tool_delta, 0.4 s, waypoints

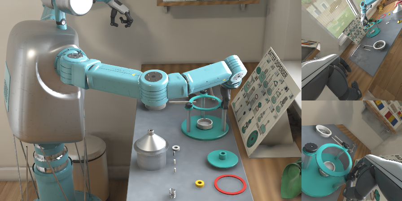R 258 737 1414, 0 100 0, 12 0 99, 13, tips 18 27 107, 17 66 108, 6 44 74. L -157 592 1976, -1 100 0, -95 -1 30, 20, tips 17 -23 106, 17 -71 108, 6 -44 74. Base. Camera 865, -1 45 89, 100 3 0

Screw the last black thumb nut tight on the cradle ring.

R499500500500500496499t499499500i501495500m500500500 L500500500500500500501t500501500i500500501m500500500 B500500500
